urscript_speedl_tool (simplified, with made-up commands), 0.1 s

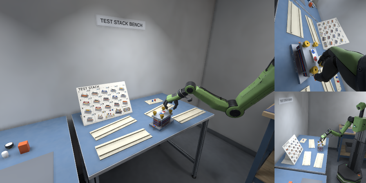R 256 425 861, 6 94 35, -97 -2 23, 36, tips 15 21 124, 23 72 126, 7 72 125, -10 41 66. Base. Camera 559, 0 32 95, 100 -1 0

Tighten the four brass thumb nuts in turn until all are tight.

speedl(in_tool([0.018, -0.001, 0.049, 0.02, -0.03, -0.07]), a=5)
rq_move(160)
set_thumb([0.000, 0.000, 0.000])
set_index([0.000, 0.000, 0.000])
set_middle([0.000, 0.000, 0.000])
set_ring([0.000, 0.000, 0.000])
set_base([0.000, 0.000, 0.00])
